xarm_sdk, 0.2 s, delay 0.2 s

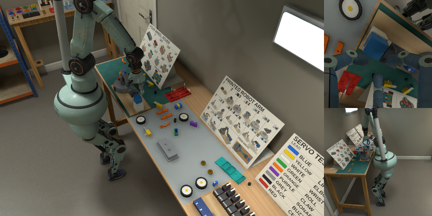R 210 -242 988, 0 2 -100, -2 100 2, 34, tips 0 -26 133, 22 12 132, -21 12 132. Base. Camera -229 -1352 2008, 34 63 -70, 88 -48 -1
arm.set_servo_cartesian([210.5, -242.0, 988.2, 178.9, -0.1, -178.8])
arm.set_gripper_position(206)
arm.move_thumb(0.0, -26.1, 132.5)
arm.move_index(21.7, 12.5, 132.3)
arm.move_middle(-21.2, 12.3, 132.1)
base.move(0.0, 0.0, 0.0)

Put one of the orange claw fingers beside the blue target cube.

arm.set_servo_cartesian([280.7, -173.3, 971.1, 178.3, -1.4, -159.4])
arm.set_gripper_position(159)
arm.move_thumb(0.0, -22.2, 131.9)
arm.move_index(17.3, 9.8, 131.5)
arm.move_middle(-18.0, 10.6, 131.2)
base.move(-0.1, -0.1, 0.0)
